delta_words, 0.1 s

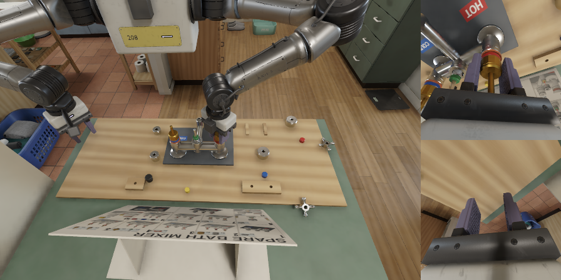R -414 466 416, 0 100 0, -68 0 -73, 40. L 3 515 430, 0 100 0, 73 0 -68, 31. Base. Camera 1485, -4 78 62, 100 5 0

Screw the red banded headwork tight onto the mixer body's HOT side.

R right 0 L up 1 away 1 cw 14 close 4 B500500500
